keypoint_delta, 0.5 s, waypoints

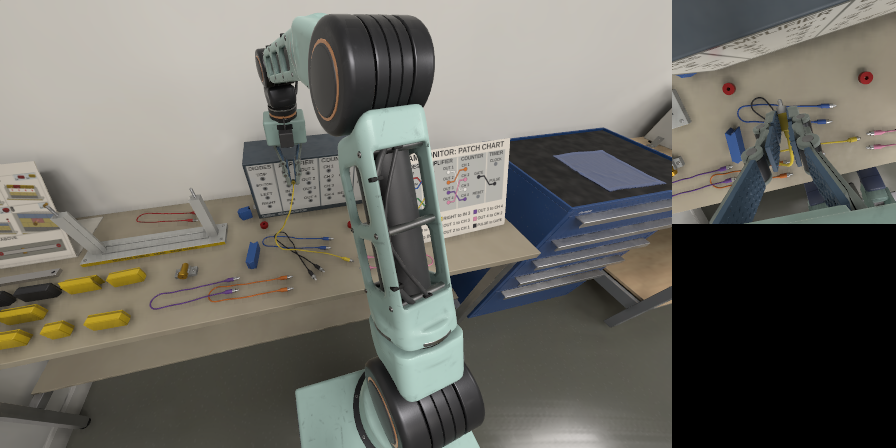R -126 407 584, -2 100 7, 98 0 19, 11. Base. Head -14 46. Camera 636, 0 72 70, 100 0 0

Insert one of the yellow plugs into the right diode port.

R424626464498489556478489553 E500500
